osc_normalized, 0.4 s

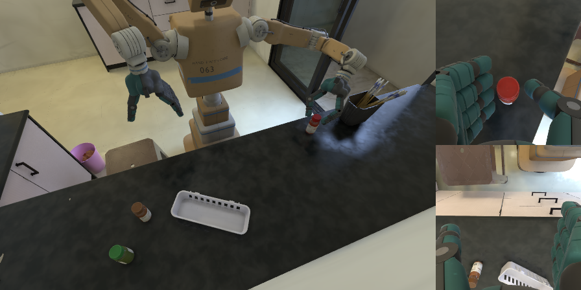R 351 -339 1074, 0 0 -100, 0 100 0, 156, tips 0 -96 181, 43 93 184, 14 93 184, -14 93 184, -43 93 184. L 518 356 954, 35 -61 -71, -87 -49 0, 50, tips 0 40 180, 43 -36 184, 14 -36 184, -14 -36 184, -43 -36 184. Camera 993 -283 1615, -58 18 -80, 33 94 -3

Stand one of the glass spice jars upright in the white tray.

[0.000, 0.000, 0.000, 0.000, 0.000, 0.000, -1.00, 0.000, 0.000, 0.000, 0.000, 0.000, 0.000, 0.000, 0.000, 0.000, 0.000, 0.000, 0.000, 0.000, 0.000, 0.000, -0.001, -0.005, -0.010, 0.000, 0.000, 0.000, 0.78, 0.000, -0.039, -0.012, 0.000, 0.030, -0.006, 0.000, 0.030, -0.006, 0.000, 0.030, -0.006, 0.000, 0.030, -0.006]
